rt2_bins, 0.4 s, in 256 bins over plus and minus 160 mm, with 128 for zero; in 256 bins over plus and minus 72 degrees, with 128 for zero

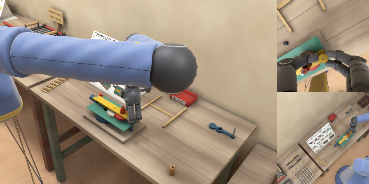R 561 -352 98, 0 0 -100, -42 -91 0, 16, tips 0 -22 158, 15 16 160, -15 16 160. Base. Camera -59 -1086 889, 55 62 -56, 76 -65 4

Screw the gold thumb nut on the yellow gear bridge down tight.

0 128 128 128 128 128 66 254 128 128 128 128 128 128 128 127 128 128 128 128
